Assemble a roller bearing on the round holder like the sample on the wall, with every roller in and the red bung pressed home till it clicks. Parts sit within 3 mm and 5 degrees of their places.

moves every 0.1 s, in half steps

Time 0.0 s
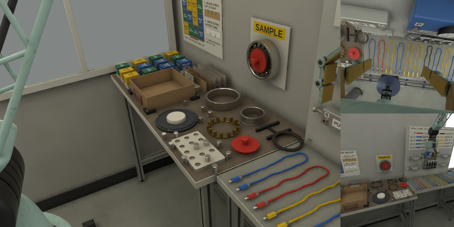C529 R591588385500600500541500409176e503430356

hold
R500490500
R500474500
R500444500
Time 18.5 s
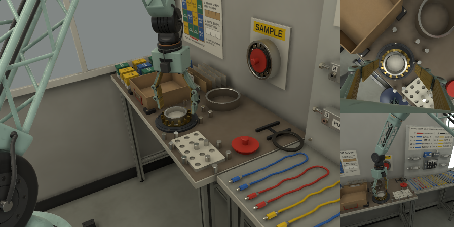C529 R493640514500600501589500454133e465463446

R531476489498500501460
R538490487498500501462
R545494486500500500460
R547496483500500500469
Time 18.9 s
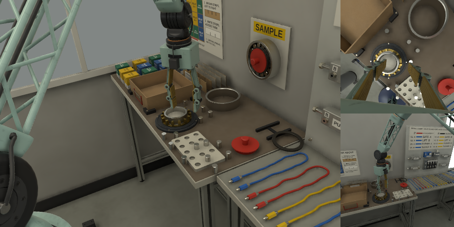C529 R500638512500600500589500454085e470462443

R549498483498500500461
R549498483
R547498485500500498477
R540508487
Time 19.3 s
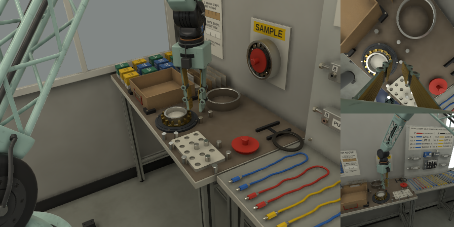C529 R510637508499600500589500454037e476463440

R529520491
R518526494
R507524496
R500514500
